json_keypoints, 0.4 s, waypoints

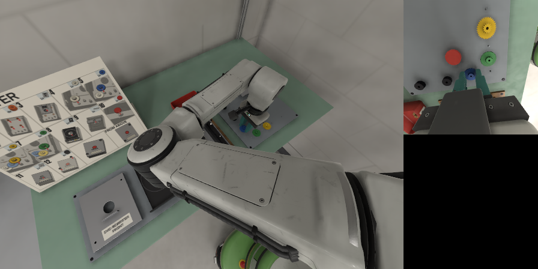R 632 -154 22, 0 0 -100, -100 1 0, 24. Base. Head -34 64. Camera 493 160 544, 36 -25 -90, -57 -82 0
{"arm": {"points": [631.8, -153.6, 142.0, 653.7, -153.9, 22.0, 609.5, -153.4, 22.0]}, "base": [0.0, 0.0, 0.000], "head": [-0.602, 1.119]}

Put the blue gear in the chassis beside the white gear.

{"arm": {"points": [632.2, -153.4, 134.7, 654.3, -153.7, 14.7, 610.1, -153.2, 14.7]}}
